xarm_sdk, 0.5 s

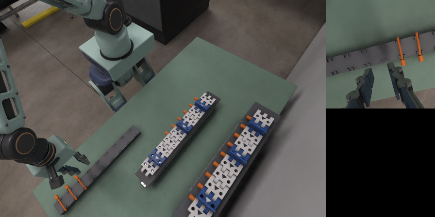R 276 -424 107, 0 0 -100, 2 -100 0, 30. Base. Camera 598 -273 708, -36 30 -88, 74 66 -8
arm.set_servo_cartesian([276.2, -423.6, 106.6, -179.7, 0.0, 1.0])
arm.set_gripper_position(187)
base.move(0.0, 0.0, 0.0)

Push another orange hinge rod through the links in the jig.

arm.set_servo_cartesian([252.6, -478.2, 71.0, -180.2, 0.0, 0.9])
base.move(-0.2, -0.2, 0.0)
